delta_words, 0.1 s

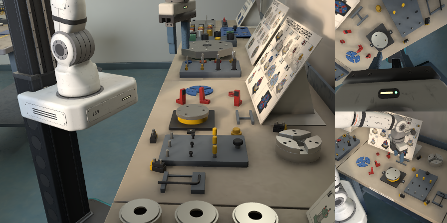R 22 210 952, 0 100 1, -58 1 -81, 52. Base. Camera 468, -2 39 92, 100 5 0

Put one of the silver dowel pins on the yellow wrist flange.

R left 15 down 38 near 37 cw 1 tipleft 1 close 32 B500500500
